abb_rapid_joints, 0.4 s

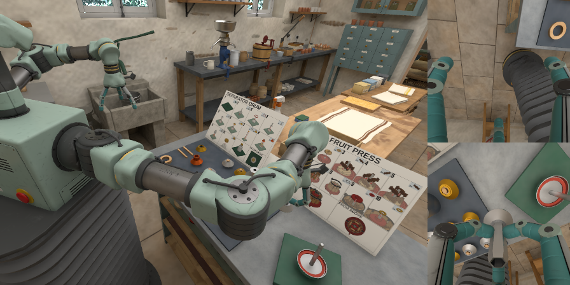R joints 84 105 -78 85 -129 119 -58, 228 -702 1032, 0 0 -100, -100 3 0, 14, tips 0 -16 131, 13 7 131, -12 7 131. L joints 107 25 -90 94 -114 118 -60, 496 90 1125, 0 0 -100, 0 -100 0, 142, tips 0 82 147, 71 -41 147, -71 -41 147. Torso joints 401. Base. Camera -293 -593 1550, 81 22 -55, 28 -96 4
T_ROB_R: MoveAbsJ [84.3,105.0,-77.9,84.7,-129.2,118.9,-58.5], vmax, fine, tool0;
T_ROB_R: g_MoveTo 13.8;
T_ROB_R: Set_thumb [0.0,-15.9,131.4];
T_ROB_R: Set_index [12.6,7.3,131.5];
T_ROB_R: Set_middle [-12.5,7.0,131.3];
T_ROB_L: MoveAbsJ [106.8,24.6,-89.8,93.5,-114.3,118.4,-60.1], vmax, fine, tool0;
T_ROB_L: g_MoveTo 142.1;
T_ROB_L: Set_thumb [0.0,82.0,146.6];
T_ROB_L: Set_index [71.1,-41.0,146.5];
T_ROB_L: Set_middle [-71.1,-41.0,146.5];
Set_torso [401.1];
Set_base [0.0,0.0,0.0];

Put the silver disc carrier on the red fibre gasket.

T_ROB_R: MoveAbsJ [79.5,108.4,-73.0,64.5,-131.2,120.5,-77.5], vmax, fine, tool0;
T_ROB_R: g_MoveTo 0.0;
T_ROB_R: Set_thumb [0.0,-8.3,125.8];
T_ROB_R: Set_index [0.7,1.2,123.5];
T_ROB_R: Set_middle [-0.6,0.0,122.1];
T_ROB_L: MoveAbsJ [106.7,24.6,-89.9,93.5,-114.3,118.3,-60.2], vmax, fine, tool0;
Set_base [-0.1,-0.1,0.0];
